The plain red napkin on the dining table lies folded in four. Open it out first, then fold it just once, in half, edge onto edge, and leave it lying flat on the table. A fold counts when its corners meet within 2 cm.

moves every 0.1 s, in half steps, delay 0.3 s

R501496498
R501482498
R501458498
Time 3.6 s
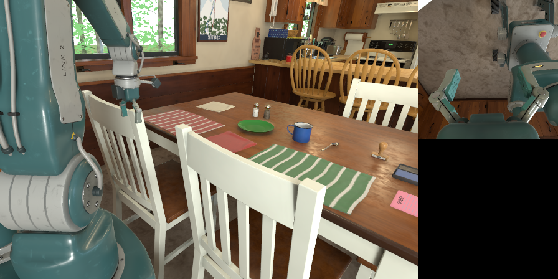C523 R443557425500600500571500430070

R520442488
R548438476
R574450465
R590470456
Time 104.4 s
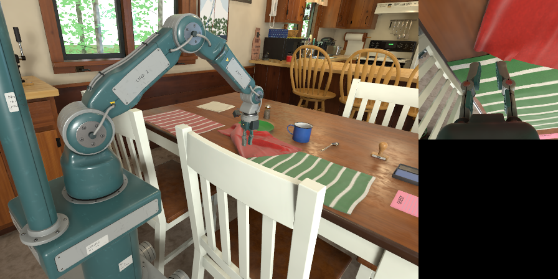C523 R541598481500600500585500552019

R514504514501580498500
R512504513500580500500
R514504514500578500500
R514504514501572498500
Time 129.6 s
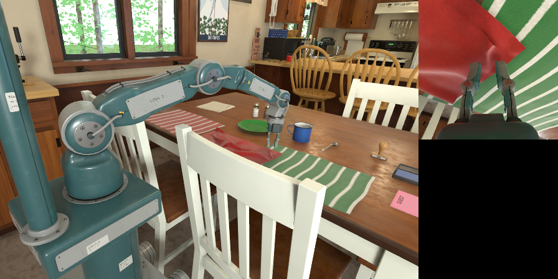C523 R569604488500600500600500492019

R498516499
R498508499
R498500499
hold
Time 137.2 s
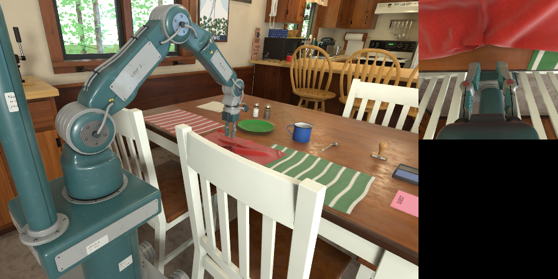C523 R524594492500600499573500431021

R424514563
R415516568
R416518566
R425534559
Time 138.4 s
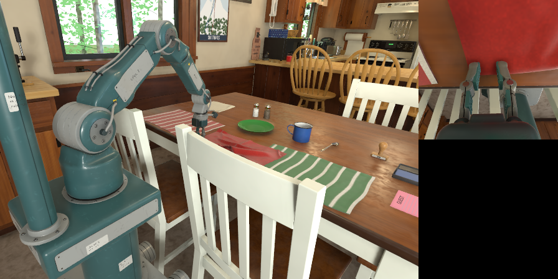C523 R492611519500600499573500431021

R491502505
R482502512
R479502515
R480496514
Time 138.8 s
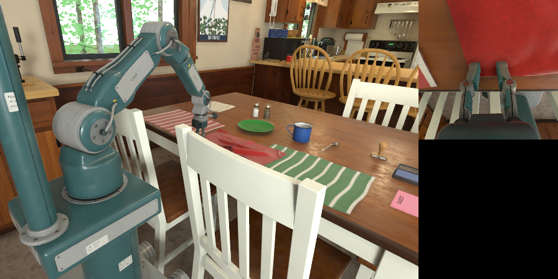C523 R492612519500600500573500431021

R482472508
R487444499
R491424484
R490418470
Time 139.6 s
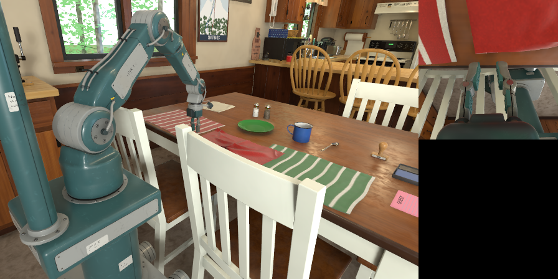C523 R486598520500600500573500431021

hold
hold
hold
hold
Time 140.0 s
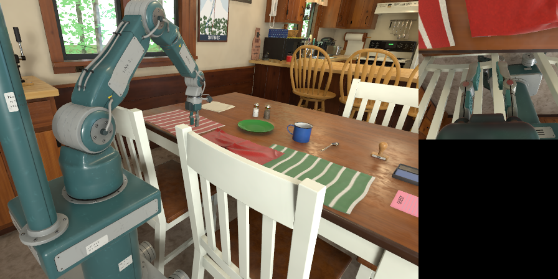C523 R485591516500600500573500431021

R523500492500496500500
R550502483500492500500
R572504475500490500500
R590504468500486500500
R597504465500486500500
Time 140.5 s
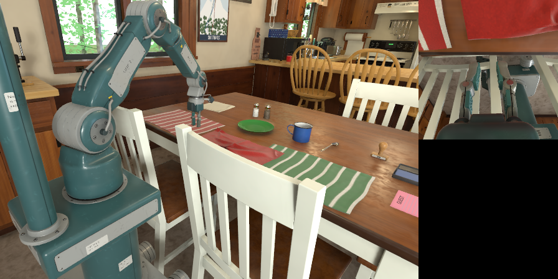C523 R489592515500600500574500433021

R597506467501486498500
R597506467501484498500
R597506467500484500500
R599506468500486500500
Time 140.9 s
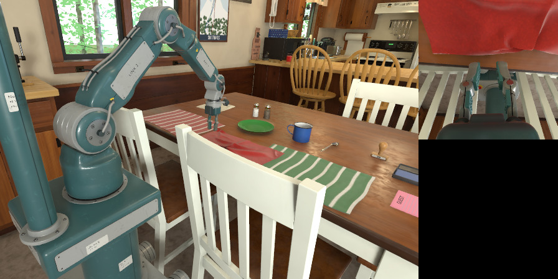C523 R506593510499600500580500439021

R597506467501486498500
R597506467501484498500
R597506467501484498500
R597506467500486500500
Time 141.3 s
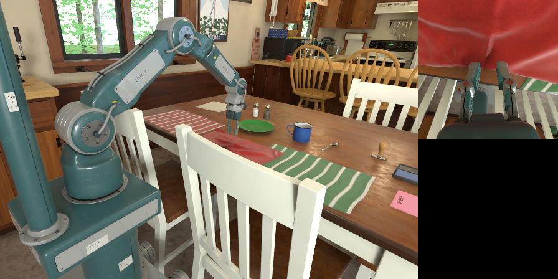C523 R531595502499600500587501450021

R597506467500486500500
R597506467501486498500
R592506467499486497500
R577504474499488497500
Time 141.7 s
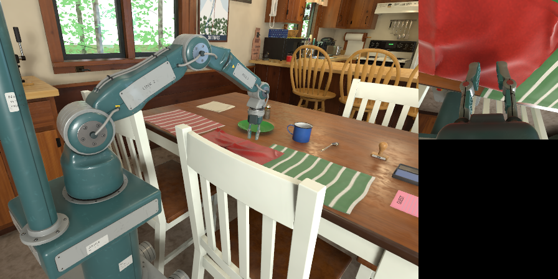C523 R550597496499600500592501460021

R557504481501492498500
R528500489
R506498496500498500500
hold
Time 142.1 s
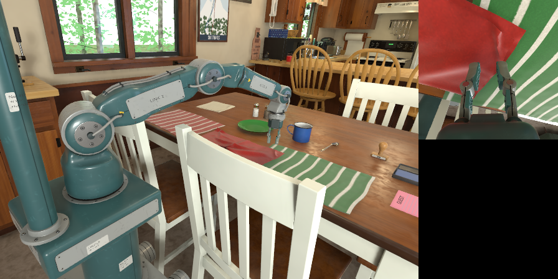C523 R572599489500600500596500470021

hold
hold
hold
R497514501
R498530506500502500500
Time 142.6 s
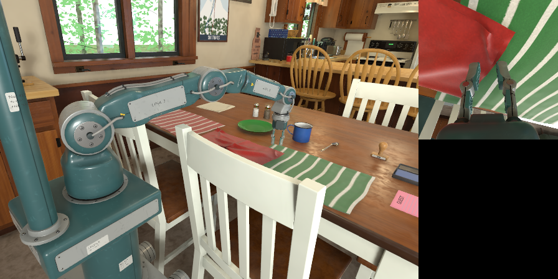C523 R574599488500600500596500472021

R497538507
R496534505501502498500
R497528503
R497516501
R498514499
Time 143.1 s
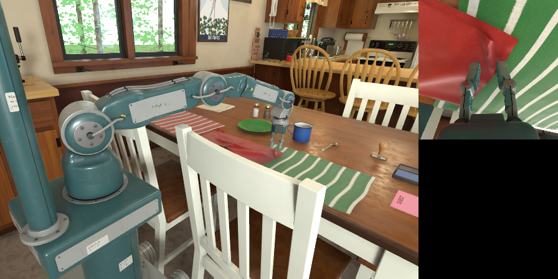C523 R574605489499600500596500471021

R499512497
hold
R496498499500500500497
hold
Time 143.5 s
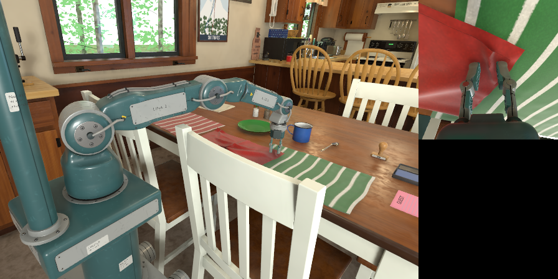C523 R574610490500600500595500470021

hold
hold
hold
hold
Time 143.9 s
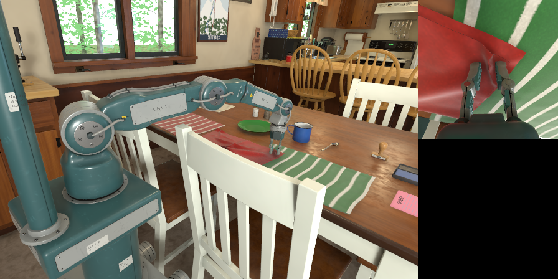C523 R574611490500600500595500470018

hold
R499498497500504500491
R499498497500508500491
R496498499500502500492
R496498499500494500500
R498498499500492500500
R498498499500492500500
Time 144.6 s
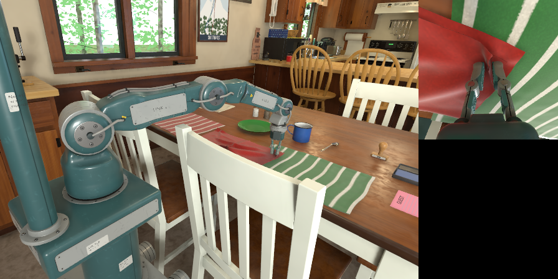C523 R574611490500600500595500467008

R498498499500498500495
R498496499500504500500
R498492499500504500500
R498488499
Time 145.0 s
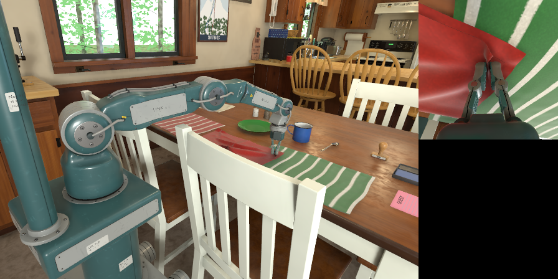C523 R574611490500600500596500471005

R498484499
R498482499
R498486499
hold
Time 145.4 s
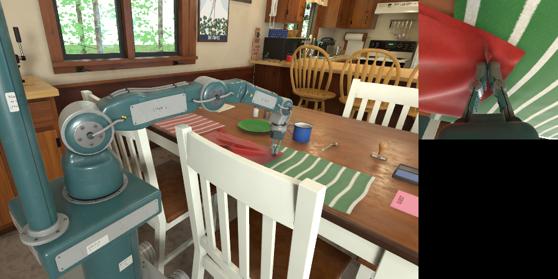C523 R574610490500600500596500470002

hold
R506498500504500495500
R516498504507500488500
R519498507508500486500
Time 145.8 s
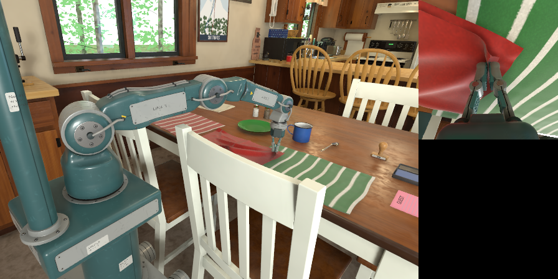C523 R574608490500600500596500470002

R519500507510500487500
R513502505506500490500
R506504502505502493516
R499502502503504497500
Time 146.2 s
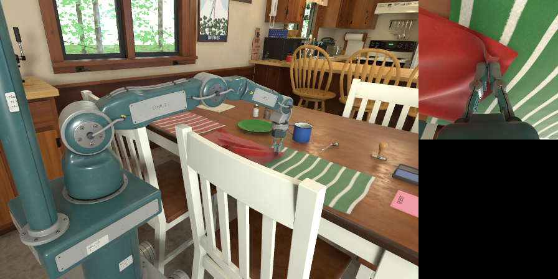C523 R576609490505600503595496470002

R498498499500506500515
R498494499500502500500
R496488499500496500500
R495470496500494500500
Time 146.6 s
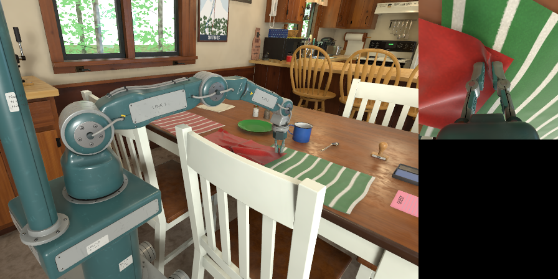C523 R579610492512599508595491468016

R492454493498500499500
R477436482495510507500
R462428472492518516500
R462438472492520516500
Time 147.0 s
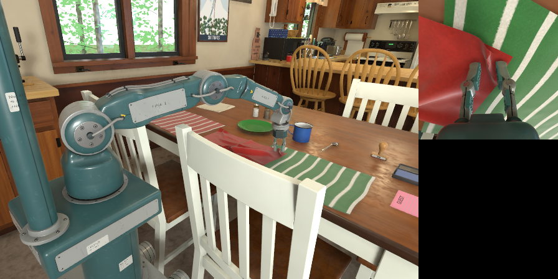C523 R579608491511599507595491470019

R468456477492518514500
R480476486
R491490494499504504500
hold
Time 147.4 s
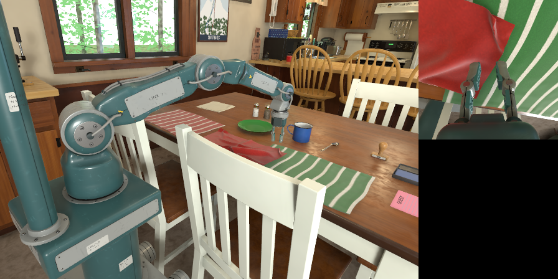C523 R573594487504600502591497460019

hold
R482496512500490500500
R464496531503480499500
R448494551504472500500
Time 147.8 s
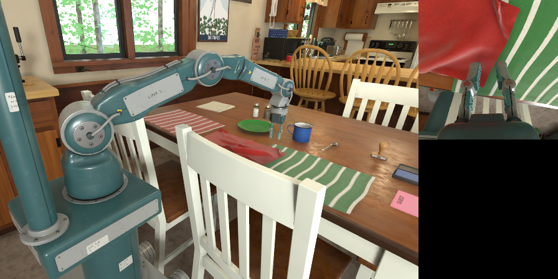C523 R570591485500600500589500455019

R435492561504466500500
R429490567504462500500
R429490567504460500500
R428494569504460500500
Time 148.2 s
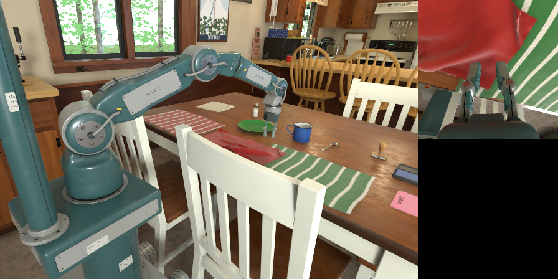C523 R564591491500600502595501468019

R429494571504460500500
R433500573504460500500
R437504574506460500500
R439508575507460503500
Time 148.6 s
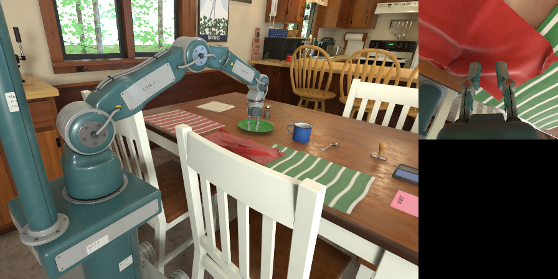C523 R550590505500600504600501493019

R442512578509460504500
R445514580509462504500
R448518578509462506500
R450520579509462506500
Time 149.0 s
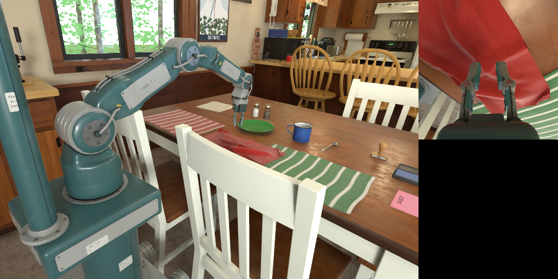C523 R536591521498600508597500524019

R453520576509464504500
R461516562509470504500
R472512543507478503500
R485504522504488501500
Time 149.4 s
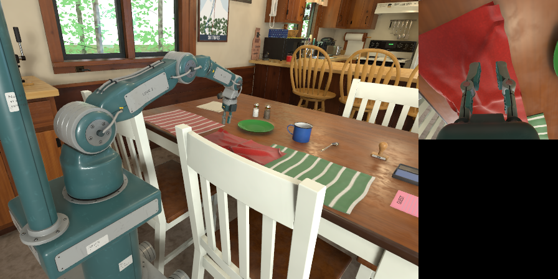C523 R524595539491599512585501552019

hold
R499496497
hold
R499498497501502503500
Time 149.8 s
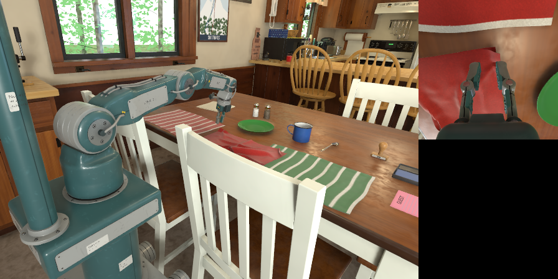C523 R516599552486598515572500569019

R499510491506512507500
R498524482512522509500
R500526483512520509500
R501522492509512506500
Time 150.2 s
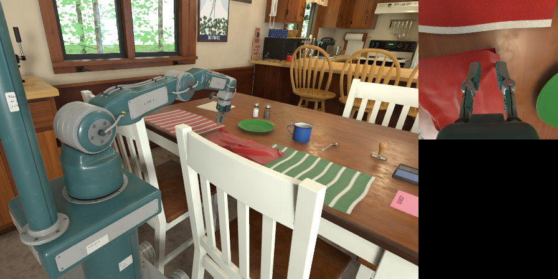C523 R516599552486598515572500569019

R503520499
R506518502
R506518502
R504514501
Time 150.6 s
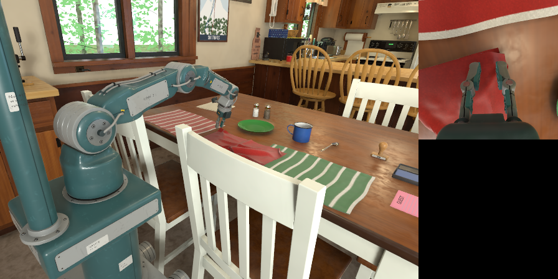C523 R516605550482595525581500559019

R502514501
R502510501
R500506500
hold
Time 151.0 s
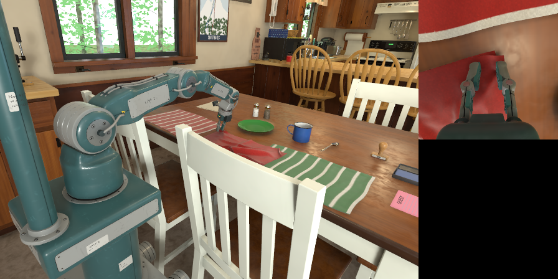C523 R517610551482595525581500559019

hold
R499500497499504502490
R499498497499508502490
R499498497500502500491
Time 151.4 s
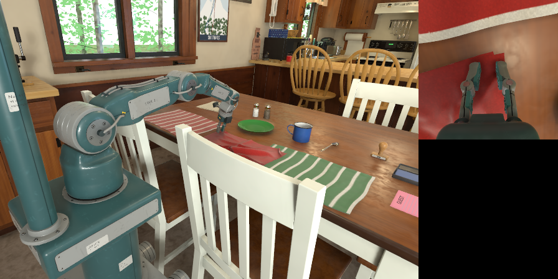C523 R518611551482595525581500558020

R499498497501494498495
R499498497501492498495
R498498499501492498495
R498498499500498500500
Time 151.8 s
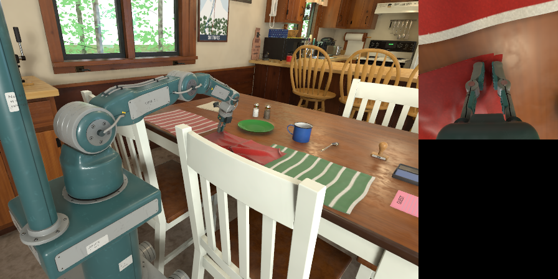C523 R518611551482595525582500557010

R499498497499506502500
R499496497
R499494497
R499490497
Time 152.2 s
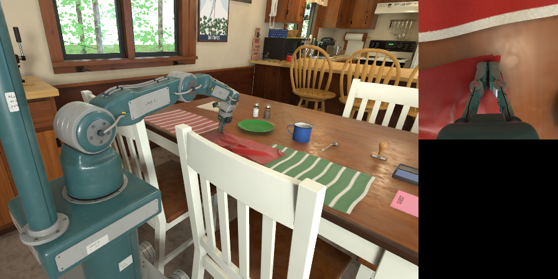C523 R518611551482595525580500560001

R499488497
R498490499
hold
hold
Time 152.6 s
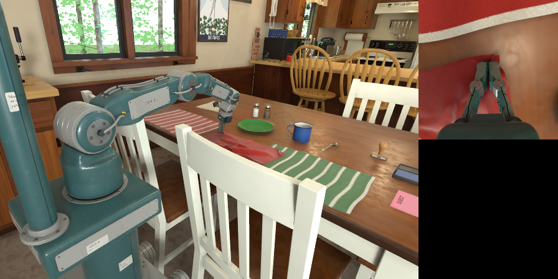C523 R518610551482595525581500558001

hold
R498474495499506497512
R496450494493512495518
R491438494490522494500
R490446494486526492500
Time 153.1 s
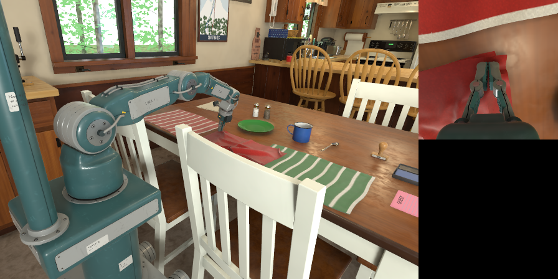C523 R518610551482595525581500558001

R493466495491516494500
R497488497497506497500
hold
hold
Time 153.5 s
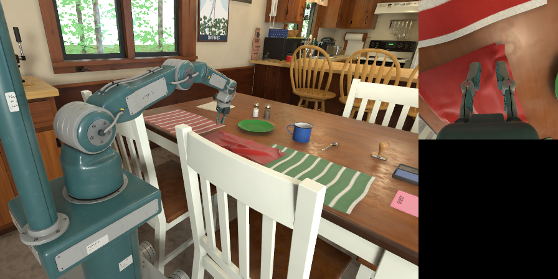C523 R516599550490597520589500545019

R499494474496514500500
R498490450492532499500
R499482431488544497500
R500482418484552498500
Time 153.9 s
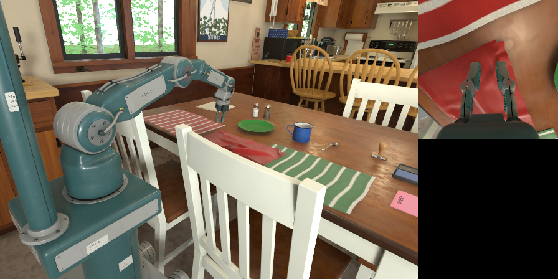C523 R516598550492598519590500543019

R500486412484558498500
R497490409486558499497
R499496403489558500500
R501500397491560501497
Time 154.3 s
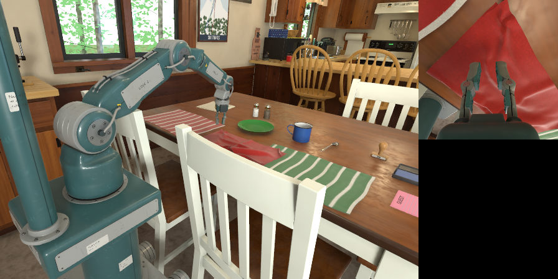C523 R516596536497599512599501513019

R500504397493560502500
R500504401495558502500
R502504417497548503500
R502502441497534501500
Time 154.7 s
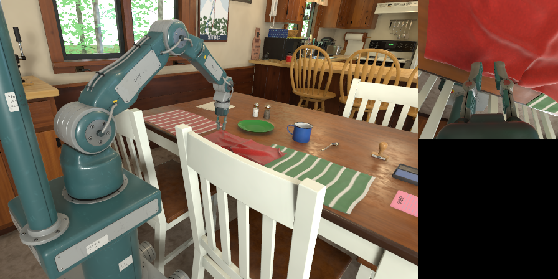C523 R516596515501600503595500467015

R500500468497518501500
hold
hold
hold
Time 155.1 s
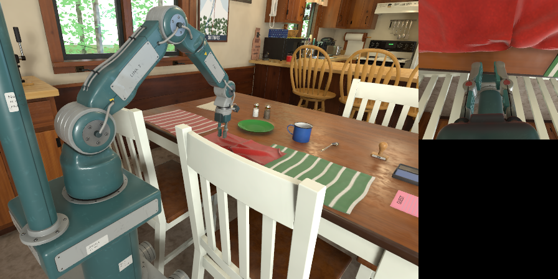C523 R517597497500600501577500436015

hold
hold
R520510493500500500485
R539520487
R539526487
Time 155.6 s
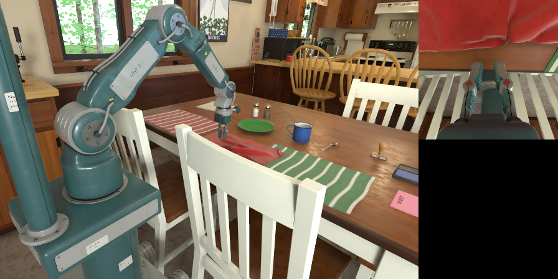C523 R517597496500600500575500434015

R530524490
R518524492
R508522497
R501522498
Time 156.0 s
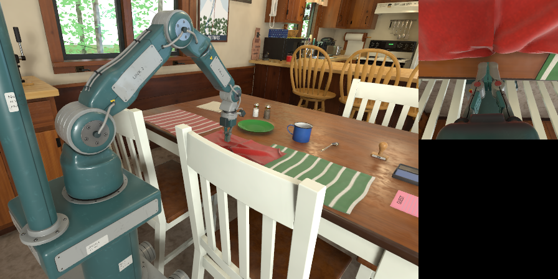C523 R523601494500600500575500434000

R501520498
R501522496
R501520496
R501510498
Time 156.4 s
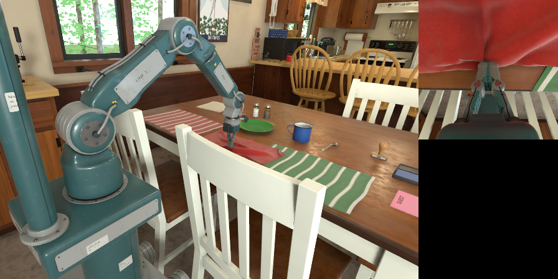C523 R526607494500600500575500434000

hold
hold
hold
R498476499
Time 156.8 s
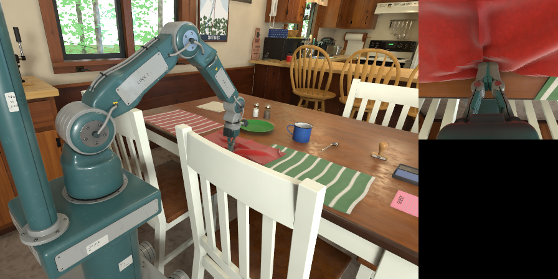C523 R526611493500600500575500434000

R496450499500500500513
R486426497
R474412494500500500527
R464406492
R460410493500500500511
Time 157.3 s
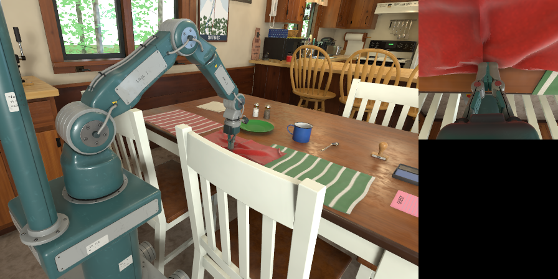C523 R526607493500600500575500434000

R466426493
R476446495
R486470497
hold
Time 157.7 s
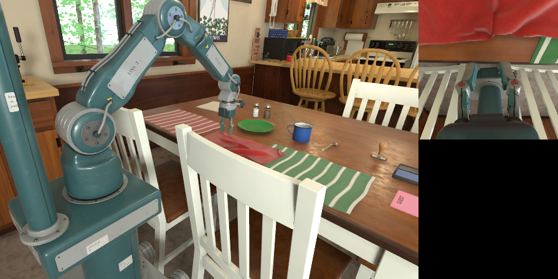C523 R520590492500600500575500434029

hold
hold
R488486487500502500509
R477470472500502500526
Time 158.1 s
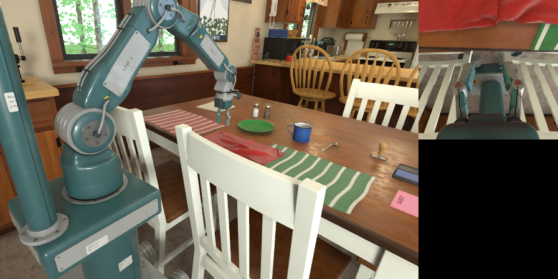C523 R516580491500600500575500434035

R467454457500504500500
R460448448500504500522
R464454454500504500500
R474466466
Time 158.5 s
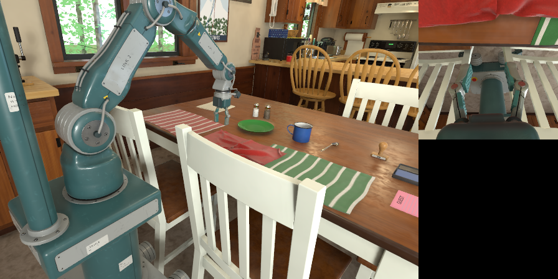C523 R514579490500600500575500433042

R486482480
hold
hold
R500496500
